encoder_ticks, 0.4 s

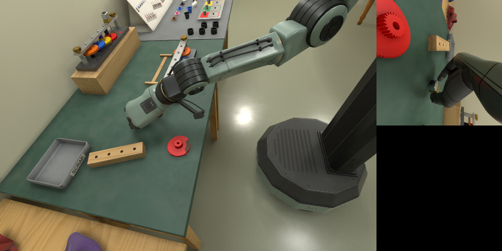R joints -33 28 64 -33 -44 -18, 751 302 851, 53 -47 -71, 66 75 0, 23, tips 20 27 148, 20 85 150, 8 52 90, -13 49 80. Torso joints 678. Base. Camera 448 663 1310, 24 -58 -78, -97 -20 -15
1675,2371,2771,1674,1544,1846,23,20,27,148,20,85,150,8,52,90,-13,49,80,678,0,0,2048

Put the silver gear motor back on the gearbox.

1675,2372,2751,1664,1559,1860,23,20,26,149,19,86,150,8,52,90,-13,49,80,678,0,0,2048
